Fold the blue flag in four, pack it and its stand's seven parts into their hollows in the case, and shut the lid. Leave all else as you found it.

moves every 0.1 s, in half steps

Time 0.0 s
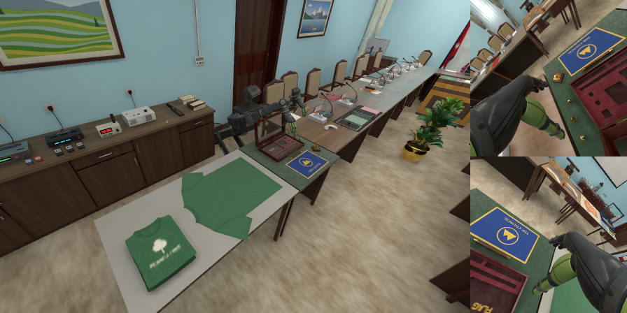C538 R621703612500600500565500424096t515488623i521606624m504606625r487607622l472604602e538692629 L670714707500600500435500576096t515512623i521394624m504394625r487393622l472396602e664724773

R497498500 L497498500
R497494500 L497494500
R496484501e500486500 L497484500e500486500
R496472501e499472498 L496470501e500472503
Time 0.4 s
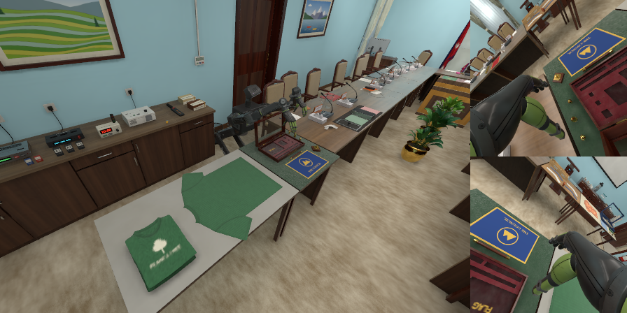C538 R621701612500600500565500424096t515488623i521606624m504606625r487607622l472604602e538691629 L670712707500600500435500576096t515512623i521394624m504394625r487393622l472396602e664722773

R496460501e500462500 L496458501e500462503
R497450500e504458505 L497450500e499458496
R498446501e505454506 L497448500e501456494
R498450501e502454503 L497450500e500456497
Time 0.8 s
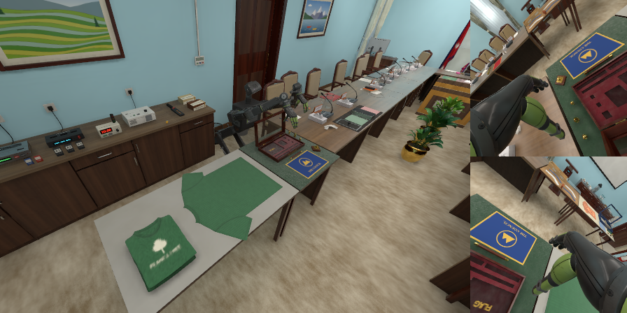C538 R621690612500600500565500424096t515488623i521606624m504606625r487607622l472604602e538681630 L670702707500600500435500576096t515512623i521394624m504394625r487393622l472396602e664713772

R497454500e501456502 L496452501e500456500
R496456501e500458500 L496454501e500458500
R496458501e500460500 L497458500e500460500
R497458500e500460500 L498458501e500460500
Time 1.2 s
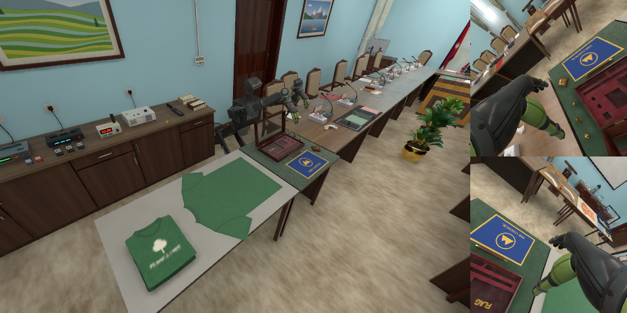C538 R621681612500600500565500424096t515488623i521606624m504606625r487607622l472604602e538671630 L670692707500600500435500576096t515512623i521394624m504394625r487393622l472396602e664703772

R497456500e503460500 L498456501e500460500
R496454501e503458500 L496454501e500456500
R496456501e500458500 L496456501e500458503
R496458501e500458500 L496456501e500458503
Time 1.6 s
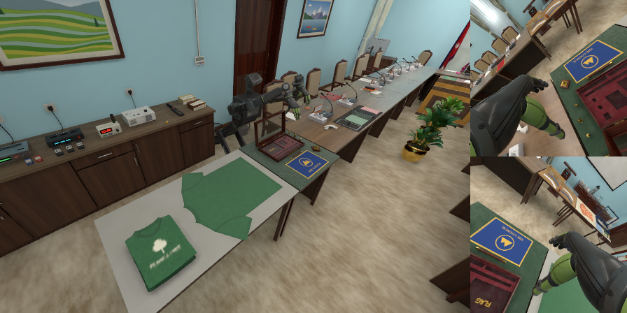C538 R621672612500600500565500424096t515488623i521606624m504606625r487607622l472604602e538662630 L670683707500600500435500576096t515512623i521394624m504394625r487393622l472396602e664694772

R497458500e500460500 L497458500e500460500
R497466500e499464496 L497464500e501464504
R496478501e498476494 L497476500e500474507
R496490501
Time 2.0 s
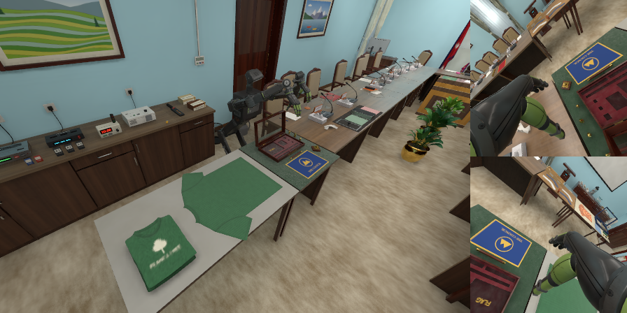C538 R621666612500600500565500424096t515488623i521606624m504606625r487607622l472604602e538654629 L670677707500600500435500576096t515512623i521394624m504394625r487393622l472396602e664686773

hold
hold
hold
hold
hold
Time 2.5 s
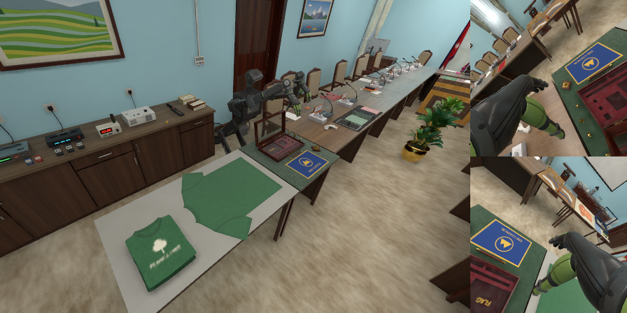C538 R621666612500600500565500424096t515488623i521606624m504606625r487607622l472604602e538654629 L670677707500600500435500576096t515512623i521394624m504394625r487393622l472396602e664686773

B500499496
B500497490
B500495483
L493496498 B500493476
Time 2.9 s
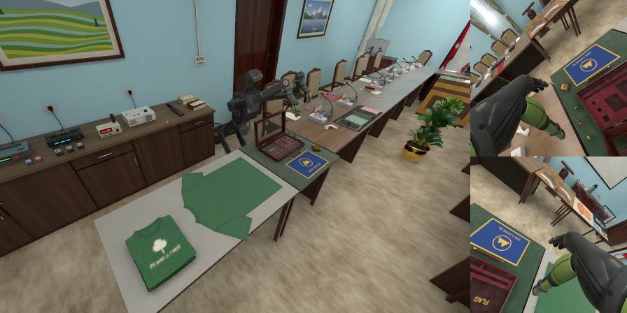C538 R617666609500600500563500422096t515488623i521606624m504606625r487607622l472604602e534654628 L668677703499600500437500577096t515512623i521394624m504394625r487393622l472396602e664686768

B500491469
B500489463
B500488458
B500486452
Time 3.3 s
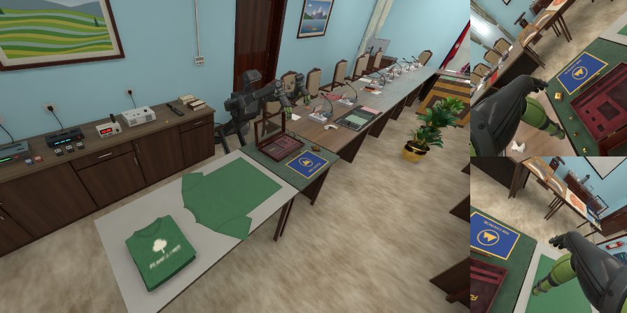C538 R599666598500600500554500416096t515488623i521606624m504606625r487607622l472604602e519654626 L660677685500600500446500584096t515512623i521394624m504394625r487393622l472396602e664686752

B500484446
B500483441
B500482436
B500481432
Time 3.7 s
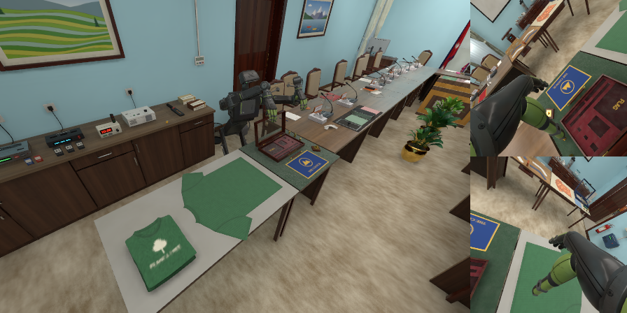C538 R569666584500600500538500408096t515488623i521606624m504606625r487607622l472604602e494654627 L644677660500600500461500592096t515512623i521394624m504394625r487393622l472396602e659686724

B499479429
B499478424
B499478422
B499477419
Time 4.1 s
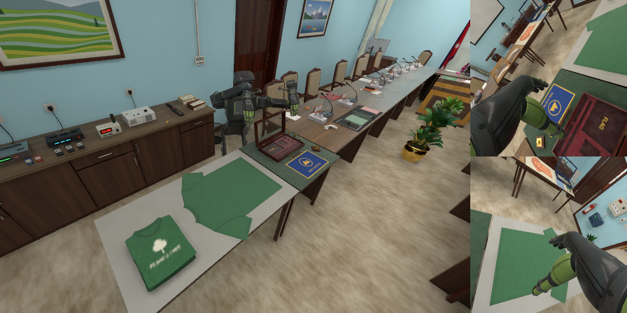C538 R527666576500600500516500401096t515488623i521606624m504606625r487607622l472604602e464654634 L617677632500600500483500599096t515512623i521394624m504394625r487393622l472396602e647686691

B499476418
B499476418
B499476417
B499476416
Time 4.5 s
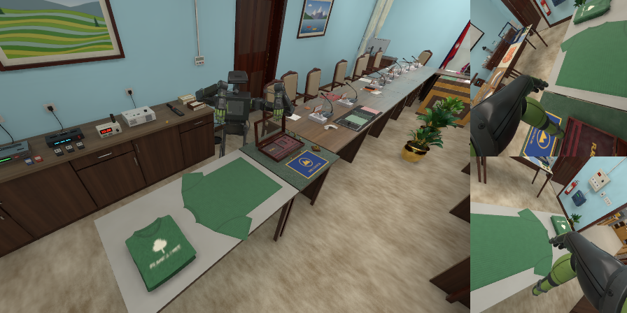C538 R479666577500600500491500400096t515488623i521606624m504606625r487607622l472604602e433654650 L581677609500600500509500600096t515512623i521394624m504394625r487393622l472396602e624686659

B499476417
B499476417
B499477419
B500478423
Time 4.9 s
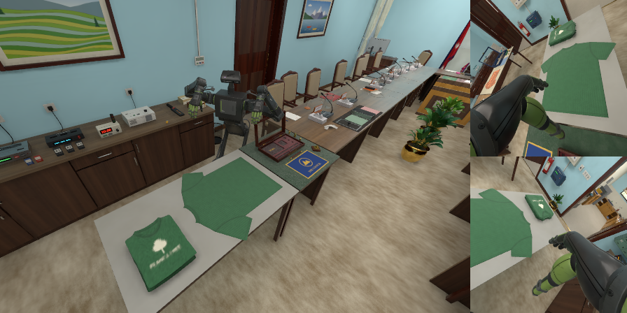C538 R433666591500600500466500406096t515488623i521606624m504606625r487607622l472604602e407654673 L540677596500600500534500594096t515512623i521394624m504394625r487393622l472396602e595686634

B500479425
B499479426
B499480431
B500481436
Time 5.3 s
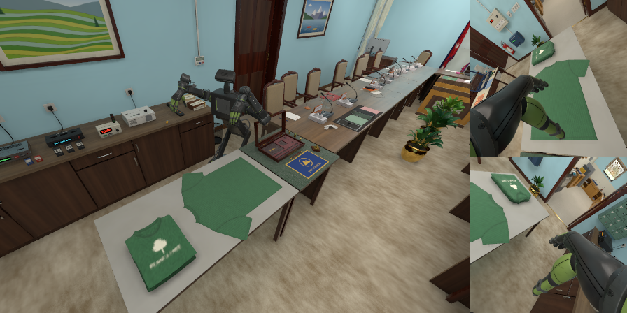C538 R397666612500600500446500416096t515488623i521606624m504606625r487607622l472604602e389654697 L502677594500600501553500585096t515512623i521394624m504394625r487393622l472396602e564686618

B500483439
B500484444
B500486450
B500487455
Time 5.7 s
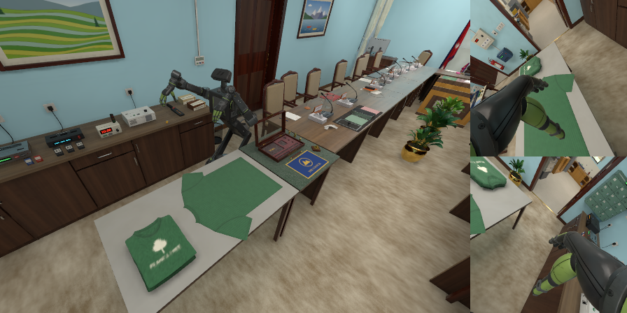C538 R372666634500600500433500426096t515488623i521606624m504606625r487607622l472604602e380654719 L473677597500600500567500574096t515512623i521394624m504394625r487393622l472396602e538686611

B500489462
B500491469
B500493475
B500495481
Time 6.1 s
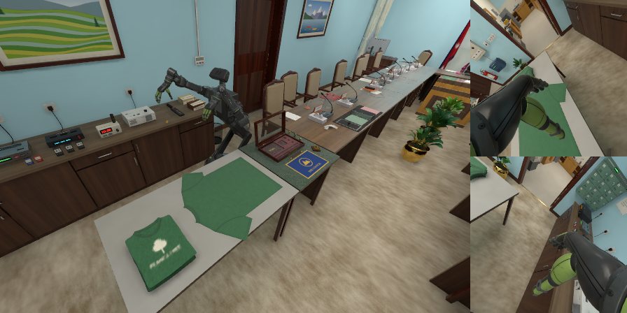C538 R360666649500600500425500433096t515488623i521606624m504606625r487607622l472604602e376654732 L456677602500600500574500567096t515512623i521394624m504394625r487393622l472396602e522686609

B500496488
B500498494
B501500499
B503500500
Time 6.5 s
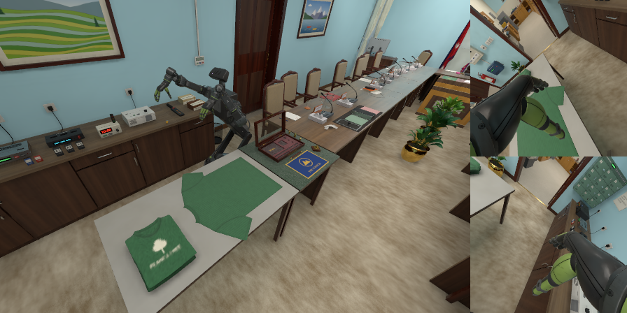C538 R357666652500600500424500435096t515488623i521606624m504606625r487607622l472604602e375654735 L453677603500600500576500565096t515512623i521394624m504394625r487393622l472396602e519686608

B505500501
B508500500
B511500500
B514500500
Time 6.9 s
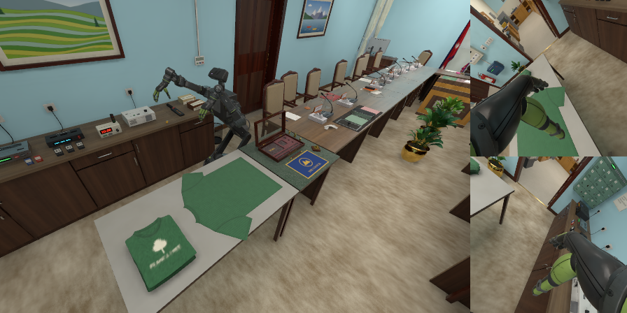C538 R355666650500600500424500435096t515488623i521606624m504606625r487607622l472604602e373654733 L450677601500600500576500565096t515512623i521394624m504394625r487393622l472396602e516686606

B516500500
B518500500
B520500500
R501496504 B523500500
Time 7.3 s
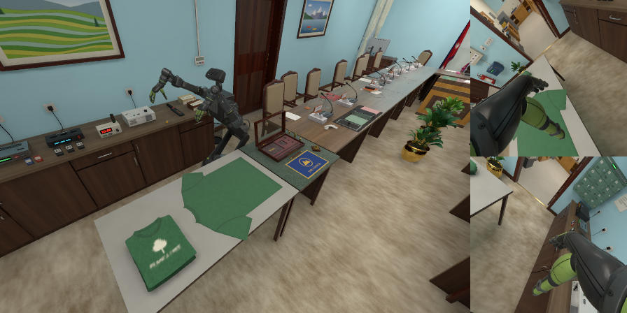C538 R349666645500600500424500435096t515488623i521606624m504606625r487607622l472604602e367654728 L444677596500600500576500565096t515512623i521394624m504394625r487393622l472396602e510686601

B526500499
B528500499
B530500500
B532500500
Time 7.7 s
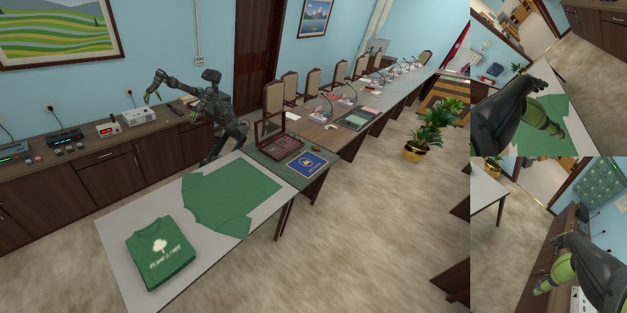C538 R339666637500600500424500435096t515488623i521606624m504606625r487607622l472604602e358654720 L435677588500600500576500565096t515512623i521394624m504394625r487393622l472396602e501686593

B535500500
B536500500
B538500500
B541500499
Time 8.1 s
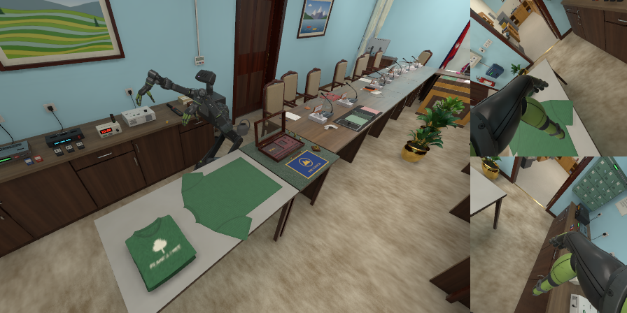C538 R328666627500600500424500435096t515488623i521606624m504606625r487607622l472604602e346654710 L423677578500600500576500565096t515512623i521394624m504394625r487393622l472396602e489686583

B543500499
B544500499
B545500500
B548500500
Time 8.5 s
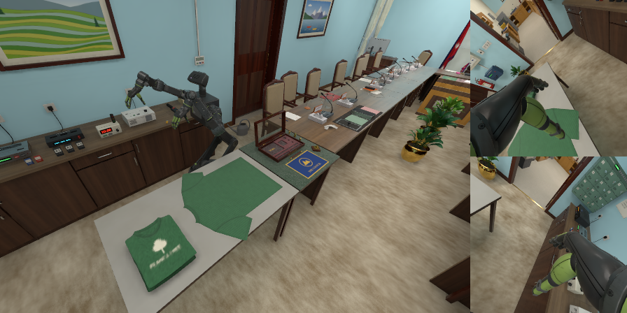C538 R313666615500600500424500435096t515488623i521606624m504606625r487607622l472604602e331654698 L408677565500600500576500565096t515512623i521394624m504394625r487393622l472396602e474686570

B550500500
B551500499
B553500499
B554500499
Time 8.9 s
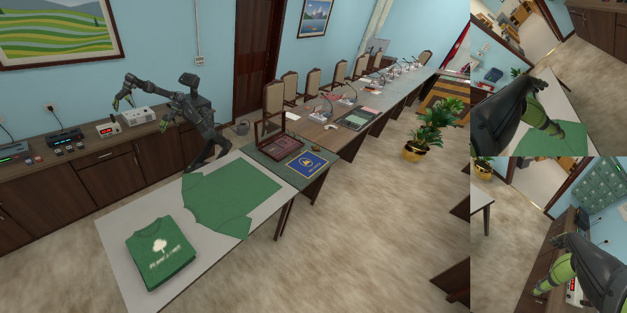C538 R295666600500600500424500436096t515488623i521606624m504606625r487607622l472604602e314654683 L390677551500600500576500565096t515512623i521394624m504394625r487393622l472396602e456686556

B555500500
B556500500
B557500499
B559500499
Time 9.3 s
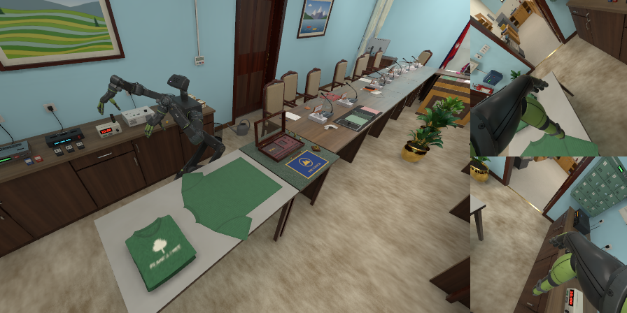C538 R276666585500600500423500436096t515488623i521606624m504606625r487607622l472604602e295654668 L371677535500600500576500564096t515512623i521394624m504394625r487393622l472396602e437686540

B560500499
B561500500
B561500500
B561500499
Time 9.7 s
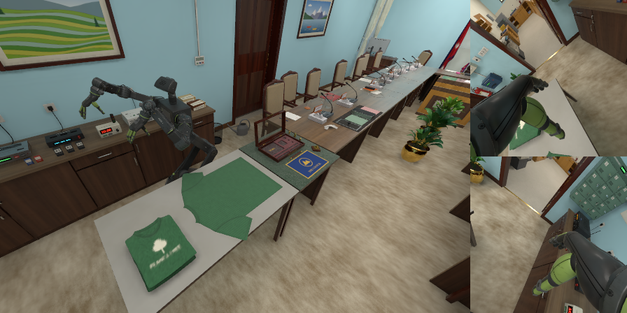C538 R255666567500600500423500436096t515488623i521606624m504606625r487607622l472604602e274654650 L350677517500600500577500564096t515512623i521394624m504394625r487393622l472396602e416686522

B561500499
B562500499
B563500499
B564500499
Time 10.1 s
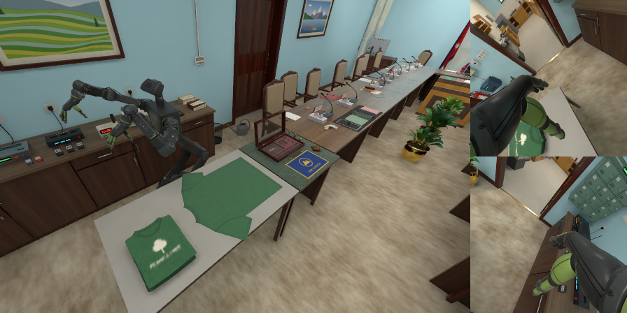C538 R235665550500600500423500436096t515488623i521606624m504606625r487607622l472604602e253654633 L329677500500600500577500564096t515512623i521394624m504394625r487393622l472396602e395686505

B564500500
B563500500
B564500499
B563500499
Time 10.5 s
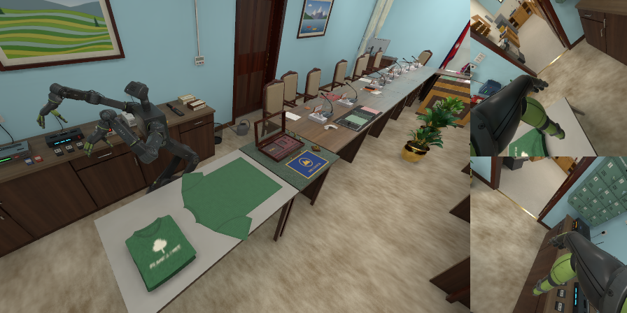C538 R213666532500600500423500436096t515488623i521606624m504606625r487607622l472604602e232654615 L307677482500600500577500564096t515512623i521394624m504394625r487393622l472396602e373686487

B562500500
B562500500
B563500499
B562500499
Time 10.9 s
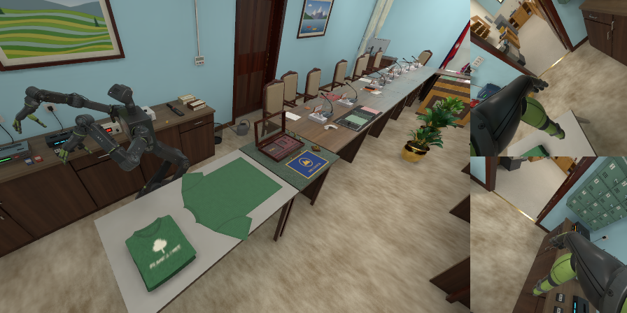C538 R191666515500600500423500436096t515488623i521606624m504606625r487607622l472604602e210654598 L286677465500600500577500564096t515512623i521394624m504394625r487393622l472396602e352686469

B561500499
B560500499
B560500499
B559500500
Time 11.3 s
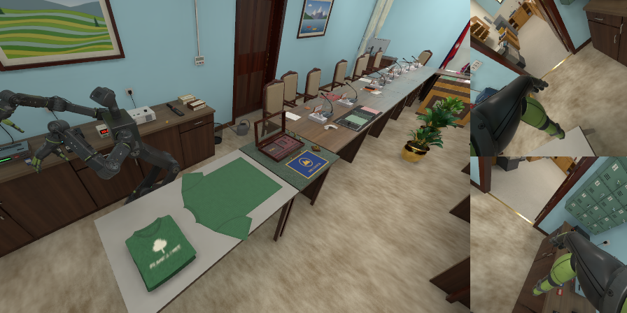C538 R170666498500600500423500436096t515488623i521606624m504606625r487607622l472604602e190654581 L265677448500600500577500564096t515512623i521394624m504394625r487393622l472396602e331686452

B557500500
B556499499
B554499499
B554500500
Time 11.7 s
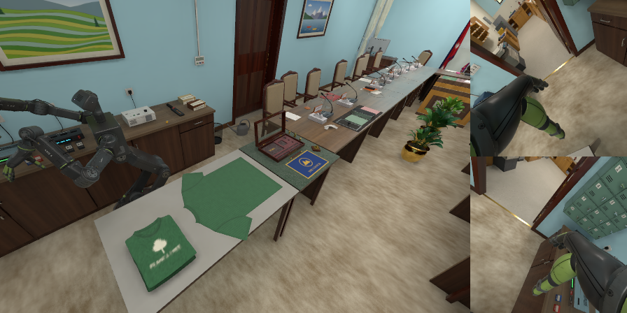C538 R151666483500600500423500437096t515488623i521606624m504606625r487607622l472604602e171654566 L245677432500600500577500564096t515512623i521394624m504394625r487393622l472396602e311686436

B552500500
B551500499
B550500499
B547500500
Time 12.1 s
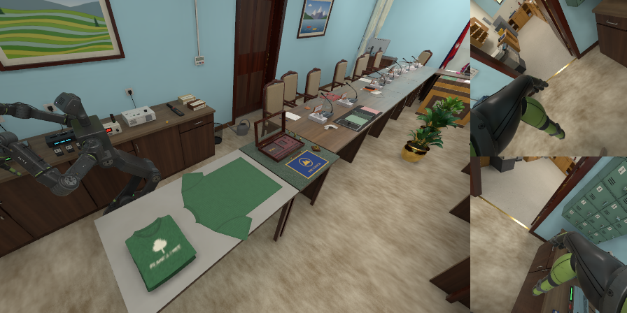C538 R133666468500600500423500437096t515488623i521606624m504606625r487607622l472604602e153654552 L228677417500600500577500563096t515512623i521394624m504394625r487393622l472396602e294686422

B545500500
B544500499
B542500499
B540500500
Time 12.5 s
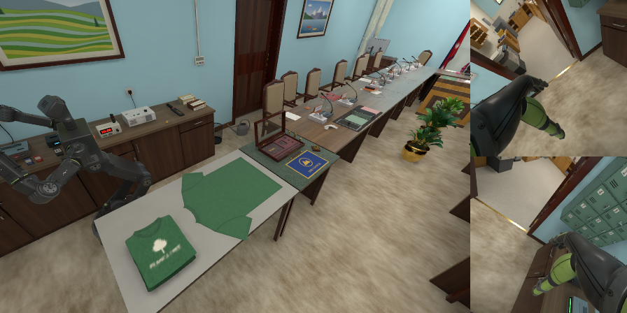C538 R118666457500600500422500437096t515488623i521606624m504606625r487607622l472604602e138654540 L212677406500600500577500563096t515512623i521394624m504394625r487393622l472396602e279686409

B538500500
B536500500
B534500500
B532500500
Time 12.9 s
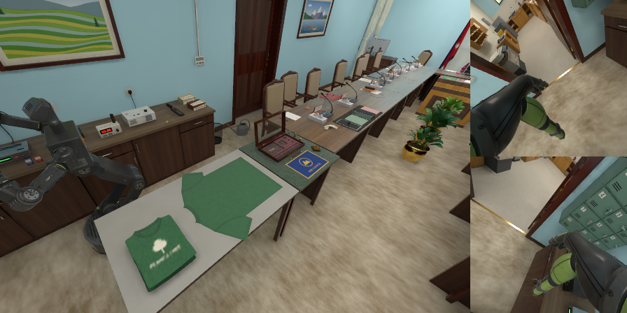C538 R106666446500600500423500437096t515488623i521606624m504606625r487607622l472604602e126654529 L200677395500600500577500563096t515512623i521394624m504394625r487393622l472396602e266686399

B530500499
B527500499
B525500500
B522500500
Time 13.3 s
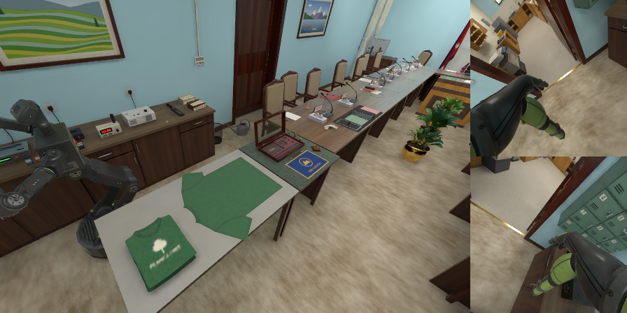C538 R096666439500600500422500437096t515488623i521606624m504606625r487607622l472604602e116654522 L190677388500600500578500563096t515512623i521394624m504394625r487393622l472396602e257686391

B520500500
B518500500
B515500500
B512500500
